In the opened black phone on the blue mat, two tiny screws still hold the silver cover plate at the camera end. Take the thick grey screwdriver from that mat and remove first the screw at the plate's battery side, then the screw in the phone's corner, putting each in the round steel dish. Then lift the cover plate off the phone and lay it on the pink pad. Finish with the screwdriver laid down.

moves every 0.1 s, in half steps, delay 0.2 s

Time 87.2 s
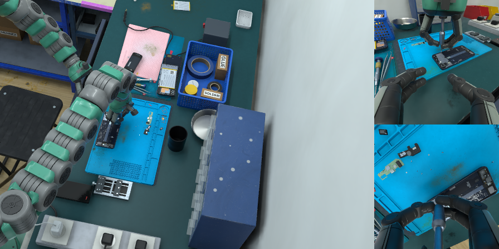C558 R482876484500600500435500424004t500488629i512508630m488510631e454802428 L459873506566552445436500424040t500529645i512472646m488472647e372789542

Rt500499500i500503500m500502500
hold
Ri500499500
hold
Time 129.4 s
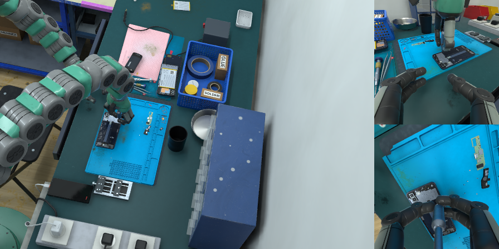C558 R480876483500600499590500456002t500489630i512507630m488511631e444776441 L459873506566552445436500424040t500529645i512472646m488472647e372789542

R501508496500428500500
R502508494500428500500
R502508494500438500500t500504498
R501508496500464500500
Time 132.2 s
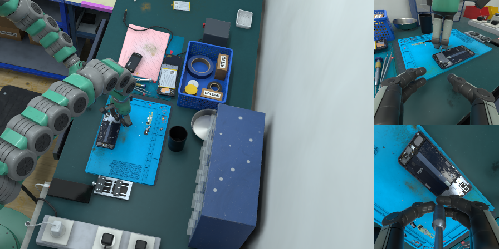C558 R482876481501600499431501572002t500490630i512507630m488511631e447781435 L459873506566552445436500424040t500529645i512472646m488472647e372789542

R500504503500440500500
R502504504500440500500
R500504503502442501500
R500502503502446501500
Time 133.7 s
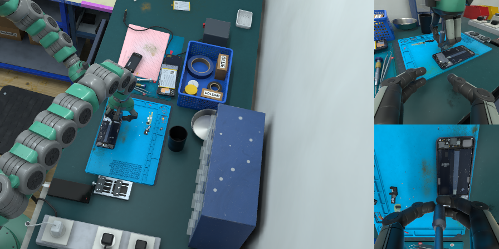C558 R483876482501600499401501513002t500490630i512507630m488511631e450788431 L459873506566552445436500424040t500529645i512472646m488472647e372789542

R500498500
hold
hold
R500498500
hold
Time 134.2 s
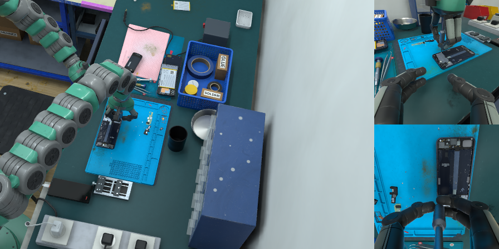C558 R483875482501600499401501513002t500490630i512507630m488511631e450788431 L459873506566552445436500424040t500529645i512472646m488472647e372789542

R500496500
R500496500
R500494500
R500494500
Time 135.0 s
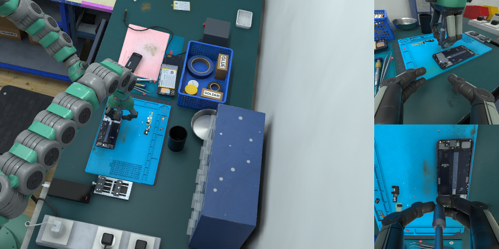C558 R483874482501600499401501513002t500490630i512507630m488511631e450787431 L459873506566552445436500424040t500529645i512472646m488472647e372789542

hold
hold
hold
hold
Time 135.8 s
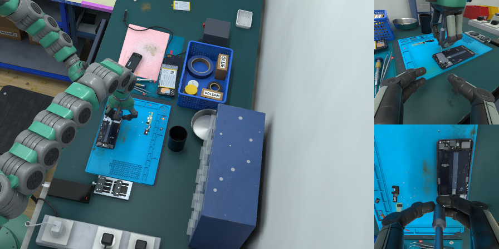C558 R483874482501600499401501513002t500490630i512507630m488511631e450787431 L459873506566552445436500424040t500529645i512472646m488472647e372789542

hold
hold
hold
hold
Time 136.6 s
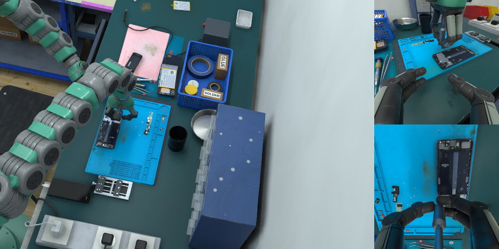C558 R483874482501600499401501513002t500490630i512507630m488511631e450787431 L459873506566552445436500424040t500529645i512472646m488472647e372789542

hold
hold
hold
hold
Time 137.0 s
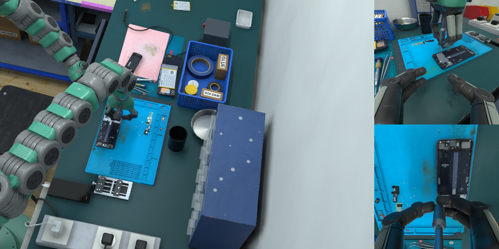C558 R483874482501600499401501513002t500490630i512507630m488511631e450787431 L459873506566552445436500424040t500529645i512472646m488472647e372789542

hold
hold
hold
hold
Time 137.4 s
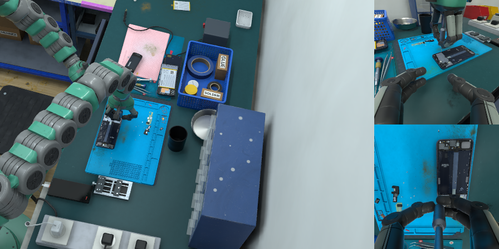C558 R483874482501600499401501513002t500490630i512507630m488511631e450787431 L459873506566552445436500424040t500529645i512472646m488472647e372789542

hold
hold
hold
hold
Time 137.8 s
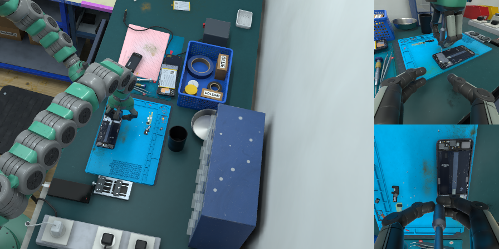C558 R483874482501600499401501513002t500490630i512507630m488511631e450787431 L459873506566552445436500424040t500529645i512472646m488472647e372789542

hold
hold
hold
R500496500
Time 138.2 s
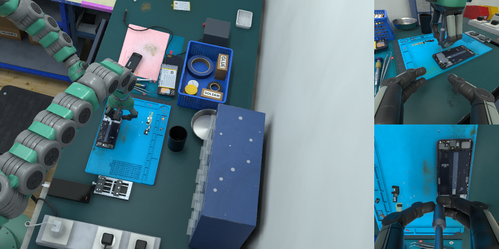C558 R483874482501600499401501513002t500490630i512507630m488511631e450787431 L459873506566551445436500424040t500529645i512472646m488472647e372789542

R500492500
R500488500
R500486500
R500486500
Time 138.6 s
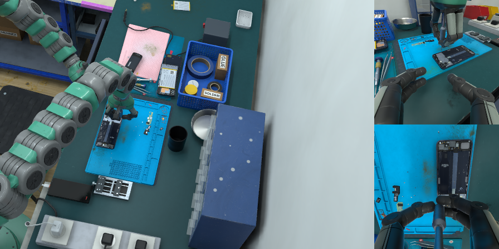C558 R483873482501600499401501513002t500490630i512507630m488511631e450786431 L459873506566552445436500424040t500529645i512472646m488472647e372789542

R500490500
R500494500
hold
hold
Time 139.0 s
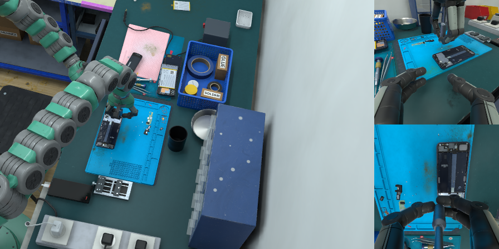C558 R483870482501600499401501513002t500490630i512507630m488511631e450785430 L459873506566552445436500424040t500529645i512472646m488472647e372789542

hold
hold
hold
hold
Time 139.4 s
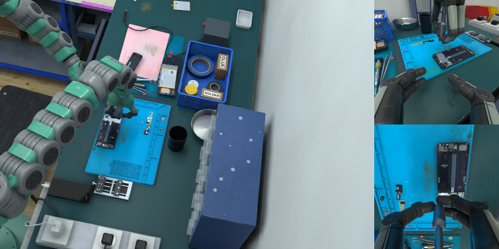C558 R483870482501600499401501513002t500490630i512507630m488511631e450785430 L459873506566552445436500424040t500529645i512472646m488472647e372789542

hold
hold
hold
hold
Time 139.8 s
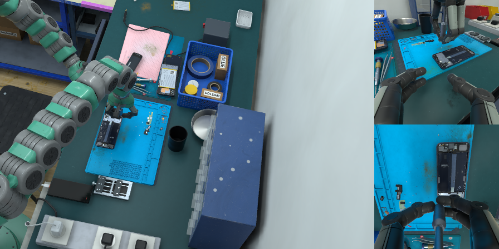C558 R483870482501600499401501513002t500490630i512507630m488511631e450785430 L459873506566552445436500424040t500529645i512472646m488472647e372789542

hold
hold
hold
hold
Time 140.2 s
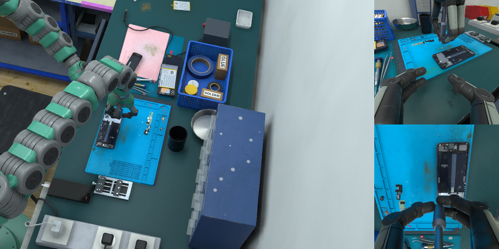C558 R483870482501600499401501513002t500490630i512507630m488511631e450785430 L459873506566552445436500424040t500529645i512472646m488472647e372789542

hold
hold
hold
hold
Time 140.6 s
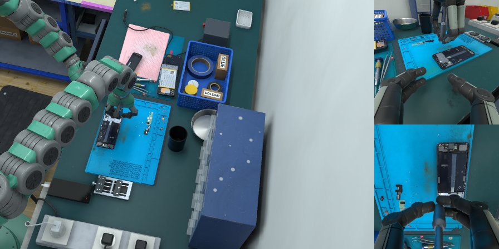C558 R483870482501600499401501513002t500490630i512507630m488511631e450785430 L459873506566552445436500424040t500529645i512472646m488472647e372789542

hold
hold
hold
hold
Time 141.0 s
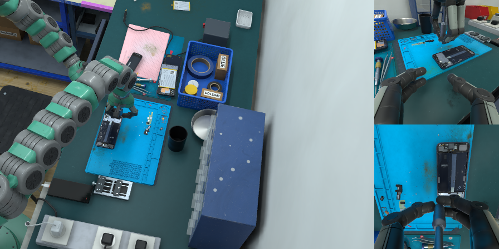C558 R483870482501600499401501513002t500490630i512507630m488511631e450785430 L459873506566552445436500424040t500529645i512472646m488472647e372789542

hold
hold
hold
hold
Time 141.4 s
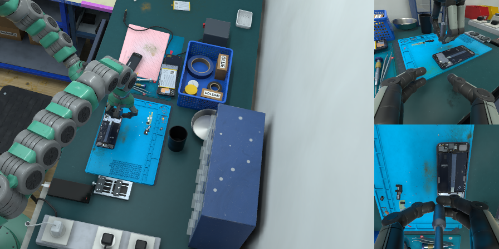C558 R483870482501600499401501513002t500490630i512507630m488511631e450785430 L459873506566552445436500424040t500529645i512472646m488472647e372789542

hold
hold
hold
hold
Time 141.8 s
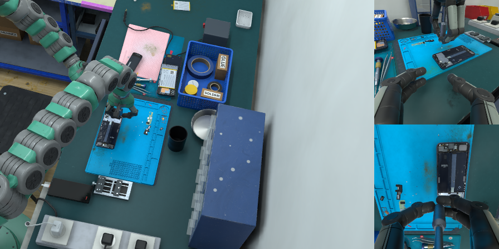C558 R483870482501600499401501513002t500490630i512507630m488511631e450785430 L459873506566552445436500424040t500529645i512472646m488472647e372789542

hold
hold
hold
hold
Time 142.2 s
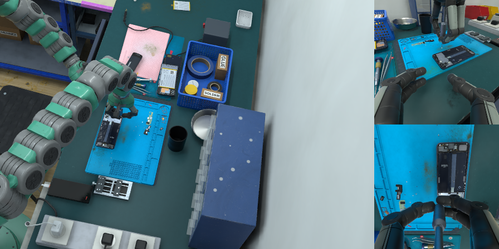C558 R483870482501600499401501513002t500490630i512507630m488511631e450785430 L459873506566552445436500424040t500529645i512472646m488472647e372789542

hold
hold
hold
hold
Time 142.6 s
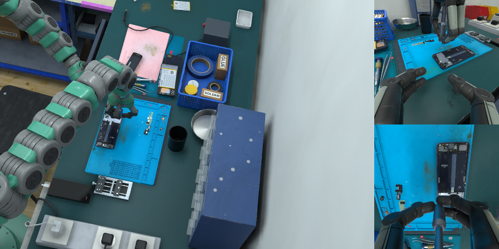C558 R483870482501600499401501513002t500490630i512507630m488511631e450785430 L459873506566552445436500424040t500529645i512472646m488472647e372789542

hold
hold
hold
hold
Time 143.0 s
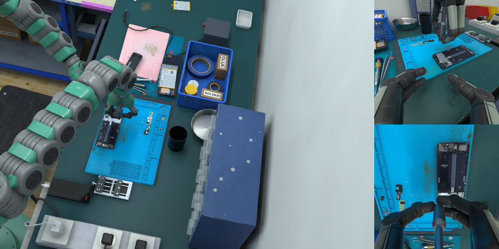C558 R483870482501600499401501513002t500490630i512507630m488511631e450785430 L459873506566552445436500424040t500529645i512472646m488472647e372789542

hold
hold
hold
hold
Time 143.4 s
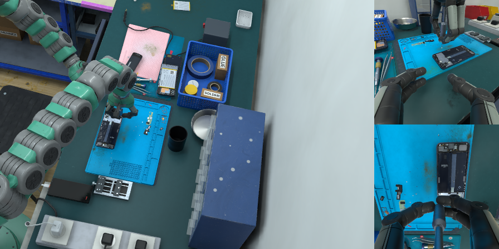C558 R483870482501600499401501513002t500490630i512507630m488511631e450785430 L459873506566552445436500424040t500529645i512472646m488472647e372789542

hold
hold
hold
hold
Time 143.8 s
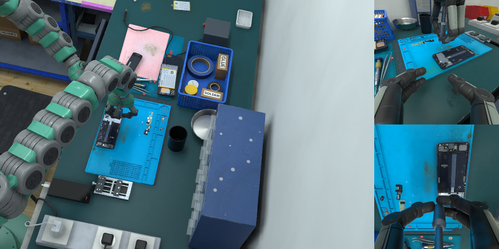C558 R483870482501600499401501513002t500490630i512507630m488511631e450785430 L459873506566552445436500424040t500529645i512472646m488472647e372789542

hold
hold
hold
hold
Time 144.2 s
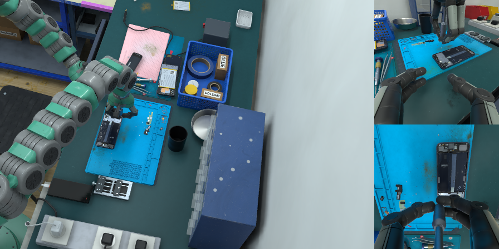C558 R483870482501600499401501513002t500490630i512507630m488511631e450785430 L459873506566552445436500424040t500529645i512472646m488472647e372789542

hold
hold
hold
hold
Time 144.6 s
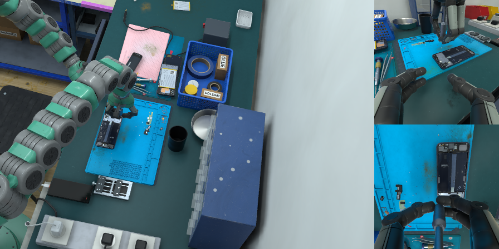C558 R483870482501600499401501513002t500490630i512507630m488511631e450785430 L459873506566552445436500424040t500529645i512472646m488472647e372789542

hold
hold
hold
hold
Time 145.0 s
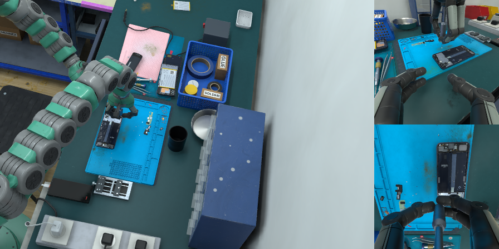C558 R483870482501600499401501513002t500490630i512507630m488511631e450785430 L459873506566552445436500424040t500529645i512472646m488472647e372789542

hold
hold
hold
hold
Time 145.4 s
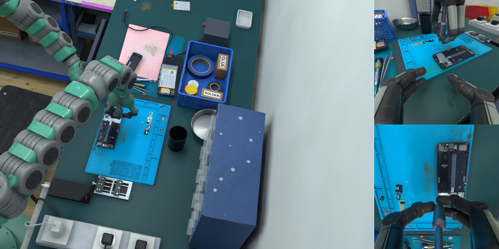C558 R483870482501600499401501513002t500490630i512507630m488511631e450785430 L459873506566552445436500424040t500529645i512472646m488472647e372789542

hold
hold
hold
hold
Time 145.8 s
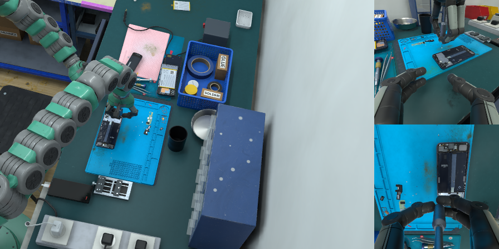C558 R483870482501600499401501513002t500490630i512507630m488511631e450785430 L459873506566552445436500424040t500529645i512472646m488472647e372789542

hold
hold
hold
hold
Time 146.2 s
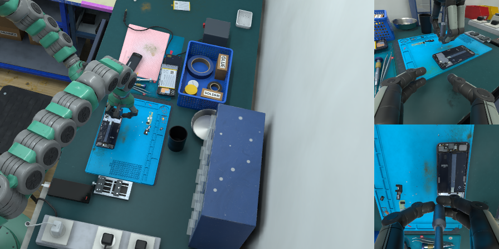C558 R483870482501600499401501513002t500490630i512507630m488511631e450785430 L459873506566552445436500424040t500529645i512472646m488472647e372789542

hold
hold
hold
hold
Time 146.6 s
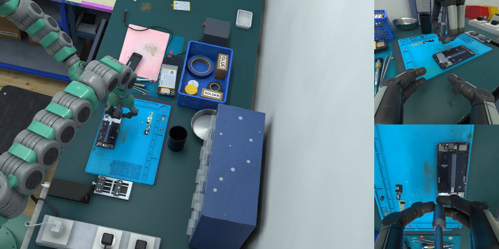C558 R483870482501600499401501513002t500490630i512507630m488511631e450785430 L459873506566552445436500424040t500529645i512472646m488472647e372789542

hold
hold
hold
hold
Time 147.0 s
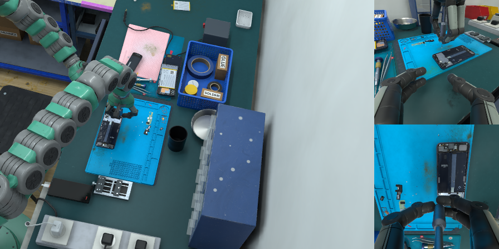C558 R483870482501600499401501513002t500490630i512507630m488511631e450785430 L459873506566552445436500424040t500529645i512472646m488472647e372789542

hold
hold
hold
hold
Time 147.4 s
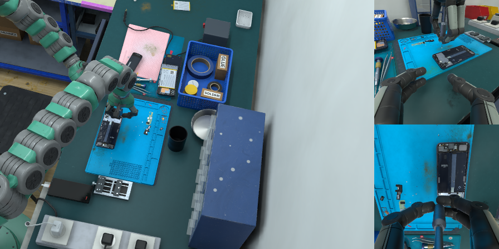C558 R483870482501600499401501513002t500490630i512507630m488511631e450785430 L459873506566552445436500424040t500529645i512472646m488472647e372789542

hold
hold
hold
hold
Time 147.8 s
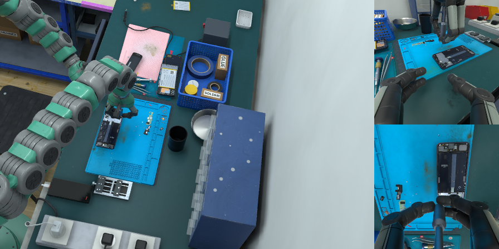C558 R483870482501600499401501513002t500490630i512507630m488511631e450785430 L459873506566552445436500424040t500529645i512472646m488472647e372789542

hold
hold
hold
hold
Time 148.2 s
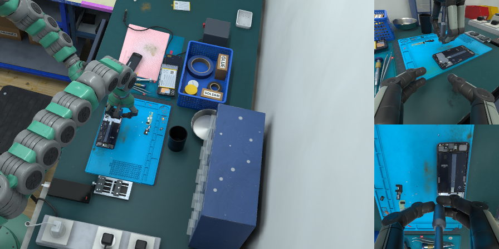C558 R483870482501600499401501513002t500490630i512507630m488511631e450785430 L459873506566552445436500424040t500529645i512472646m488472647e372789542

hold
R502496501500510500500
R503490500500522500500
R506484499500538500500
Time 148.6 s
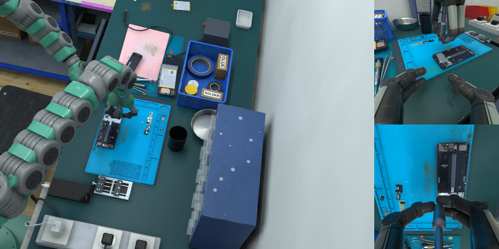C558 R483870482501600499401501513002t500490630i512507630m488511631e450785430 L459873506566552445436500424040t500529645i512472646m488472647e372789542

R508478496502556501500
R508472496502572501500
R510466498500582500500
R510464500500586500500i500497498
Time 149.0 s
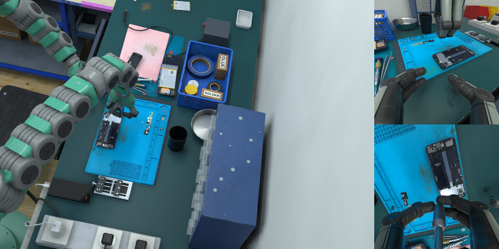C558 R484865481500600500415500552002t500490630i512507630m488511631e449778432 L459873506566551445436500424040t500529645i512472646m488472647e372789542

R511464499500588500500t500503498
R517466498500588500500
R523472501503588500500
R533480501508588499500
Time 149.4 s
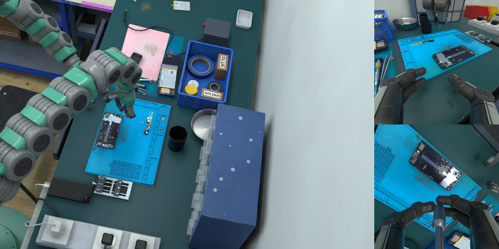C558 R486859481500600501456499590002t500490630i512507630m488511631e449772433 L459873506566551445436500424040t500529645i512472646m488472647e372789542

R538484501513588497500
R543486502514586496500
R544488503514586496500
R547490503515588494500
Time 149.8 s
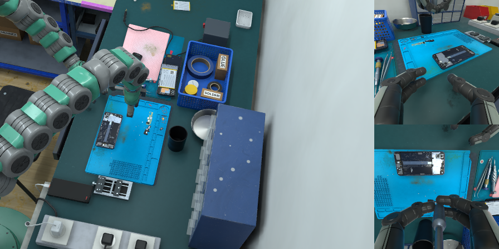C558 R495854482504600508527492596002t500490630i512507630m488511631e451768431 L459873506566551445436500424040t500529645i512472646m488472647e372789543

R547490503515588494500
R544490503514586496500
R546492504515586497500
R549496504520586498500
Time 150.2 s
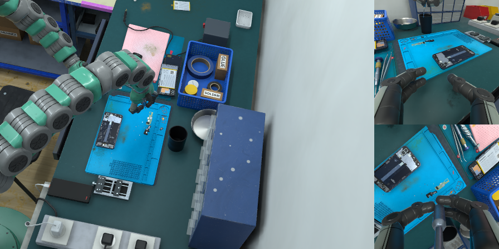C558 R505851483513598513579482559002t500490630i512507630m488511631e453767430 L459873506566552445436500424040t500529645i512472646m488472647e372789542

R553498502525584498500
R557500500533580498500
R560504503541578500500
R561508501546576501500
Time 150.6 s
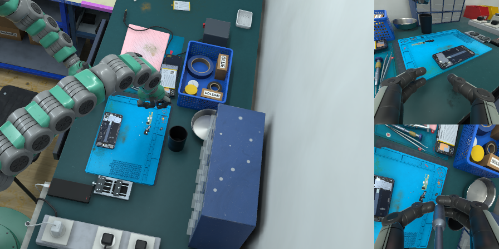C558 R515851484522596518597477506002t500490630i512507630m488511631e454768430 L459873506566551445436500424040t500529645i512472646m488472647e372789542

R563506503545576499500
R561508504544578500500
R563510503546576501500
R563512503545574499500
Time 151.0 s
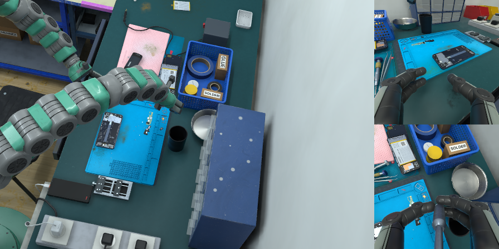C558 R531852485537587532579488440002t500490630i512507630m488511631e458771425 L459873506566551445436500424040t500529645i512472646m488472647e372789543

R561516504543572499500
R561528504530550499500
R563542503515524497500
R560544500505510497500
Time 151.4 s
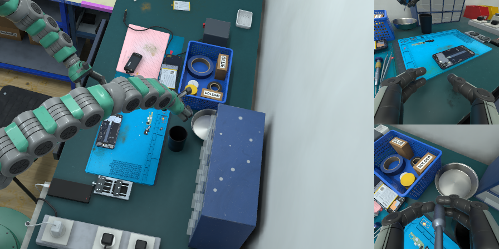C558 R544856485552578534542511410002t500490630i512507630m488511631e461779426 L459873506566552445436500423040t500529645i512472646m488472647e372789542

R551548498
R540534499
R525528498
R513508500
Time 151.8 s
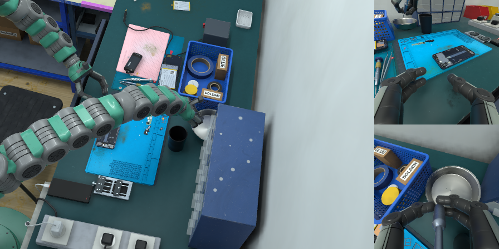C558 R555866485554578533538513408002t500490630i512507630m488511631e469793427 L459873506566552445436500424040t500529645i512472646m488472647e372789542

Ri500498499
R500502500501498498500
hold
hold
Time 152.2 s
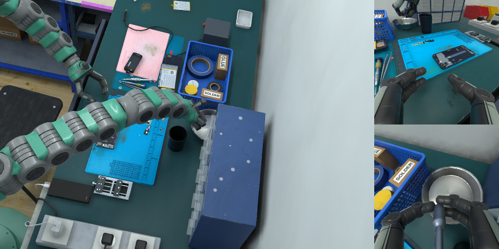C558 R557867485555577533538513408002t500490630i512507630m488511631e470795427 L459873506566552445436500424040t500529645i512472646m488472647e372789542

hold
hold
hold
hold
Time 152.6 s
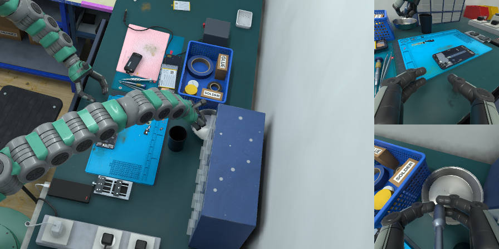C558 R557867485555577534539513409002t500490630i512507631m488511631e470795427 L459873506566552445436500424040t500529645i512472646m488472647e372789542

hold
hold
hold
hold
